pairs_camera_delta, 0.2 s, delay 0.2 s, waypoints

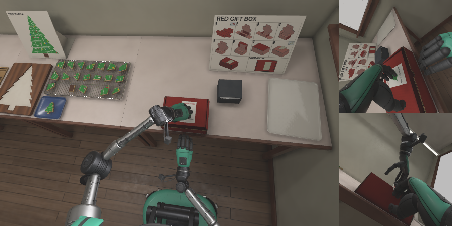R 63 132 933, 13 -68 72, -7 -73 -68, 22, tips 15 28 124, 20 65 125, 4 65 125, -12 65 121, -28 67 109. L 44 19 901, -9 7 99, -98 19 -11, 70, tips 15 -5 124, 21 -89 125, 4 -89 125, -12 -90 122, -28 -91 109. Base. Camera 1764, -12 -37 -92

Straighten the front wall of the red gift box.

R: position x=+1 y=-21 z=+9 rotation rx=+0.7 ry=+0.5 rz=+0.9 grip=-1 thumb thumb_x=+0 thumb_y=+1 thumb_z=+0 index index_x=+0 index_y=+0 index_z=+0 middle middle_x=+0 middle_y=+0 middle_z=+0 ring ring_x=+0 ring_y=+0 ring_z=+0 little little_x=+0 little_y=-1 little_z=+0 | L: position x=-1 y=-5 z=-1 rotation rx=+0.1 ry=+0.4 rz=-0.1 grip=+1 thumb thumb_x=+0 thumb_y=+0 thumb_z=+0 index index_x=+1 index_y=+0 index_z=+0 middle middle_x=+0 middle_y=+0 middle_z=+0 ring ring_x=+0 ring_y=+0 ring_z=+0 little little_x=+0 little_y=+0 little_z=+0 | base forward=+0 left=+0 turn_left=+0.0
